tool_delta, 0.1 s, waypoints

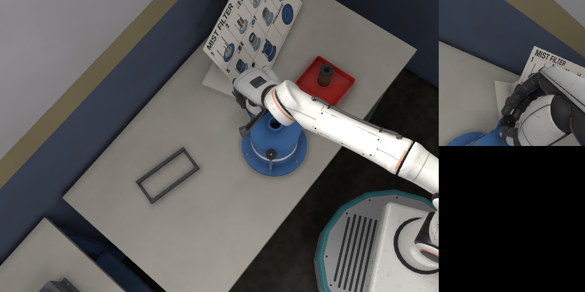R -24 1255 533, 0 100 0, -52 0 85, 18, tips 21 46 176, 35 84 178, 10 86 178, -14 61 80, -31 59 72. Camera 2308, -9 95 31, 100 9 0

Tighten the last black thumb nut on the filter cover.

R499500500500500505486t507534487i496482493m499483492r499500500l501500500
